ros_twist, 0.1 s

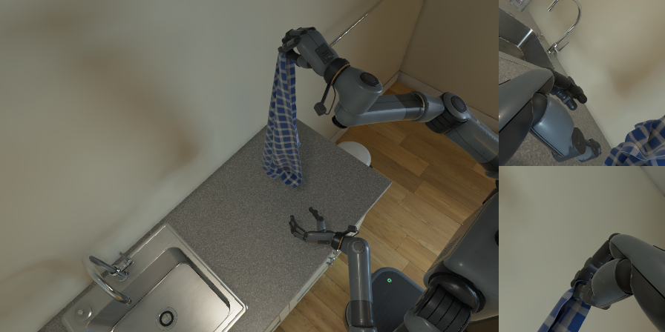R 709 65 1680, 88 -5 -47, 47 -4 88, 0, tips 14 39 124, 24 48 124, 6 51 126, -13 48 121. L 537 180 1091, 93 -34 -9, -34 -94 1, 60, tips 17 -9 123, 27 -84 125, 6 -85 124, -16 -85 121. Camera 250 567 2276, 42 -30 -86, -71 -70 -11

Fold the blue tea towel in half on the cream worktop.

right_twist: {linear: {x: 0.000, y: 0.000, z: 0.000}, angular: {x: 0.00, y: 0.00, z: 0.00}}
right_gripper: {position: 0.000}
right_thumb: {thumb_x: 0.000, thumb_y: 0.000, thumb_z: 0.000}
right_index: {index_x: 0.000, index_y: 0.000, index_z: 0.000}
right_middle: {middle_x: 0.000, middle_y: 0.000, middle_z: 0.000}
right_ring: {ring_x: 0.000, ring_y: 0.000, ring_z: 0.000}
left_twist: {linear: {x: 0.009, y: -0.008, z: 0.004}, angular: {x: 0.01, y: 0.02, z: 0.05}}
left_gripper: {position: 0.060}
left_thumb: {thumb_x: 0.000, thumb_y: 0.000, thumb_z: 0.000}
left_index: {index_x: 0.000, index_y: 0.000, index_z: 0.000}
left_middle: {middle_x: 0.000, middle_y: 0.000, middle_z: 0.000}
left_ring: {ring_x: 0.000, ring_y: 0.000, ring_z: 0.000}
